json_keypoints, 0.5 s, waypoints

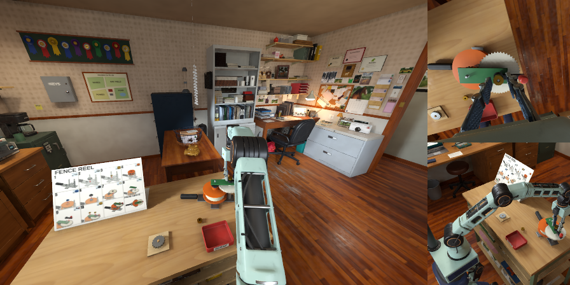R 603 -274 172, 0 0 -100, -15 -99 0, 38. Camera 5 98 683, 84 -37 -39, -40 -92 0
{"arm": {"points": [603.7, -273.5, 291.9, 607.9, -245.0, 171.8, 598.9, -302.6, 172.0]}}

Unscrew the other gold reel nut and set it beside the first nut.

{"arm": {"points": [603.5, -273.9, 291.4, 606.2, -257.4, 171.5, 600.5, -290.2, 171.4]}}
